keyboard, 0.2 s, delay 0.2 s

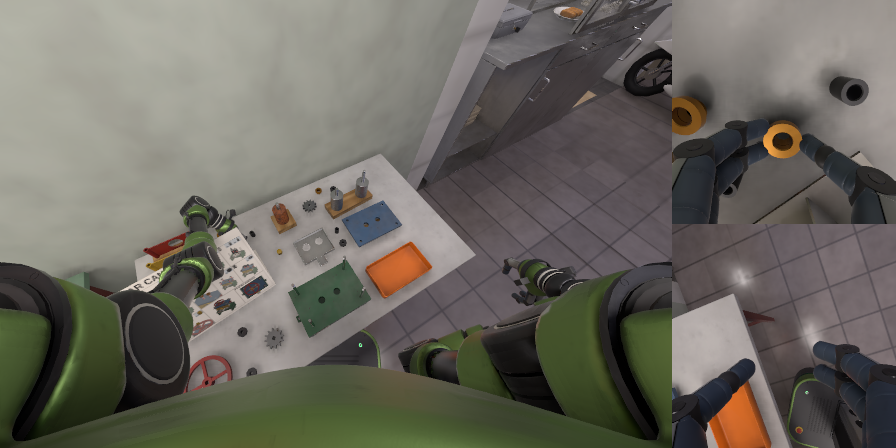R 521 668 186, 21 97 15, 27 9 -96, 52, tips 0 -35 145, 12 34 146, -12 34 146. L -434 907 440, 0 100 0, 98 0 -21, 26, tips 0 22 145, 12 -21 147, -12 -20 146. Base. Head 0 60. Camera 934, 0 87 50, 100 0 0

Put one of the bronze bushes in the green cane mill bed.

L> r10 x15 thumb 0 -1 -1 index 0 1 0
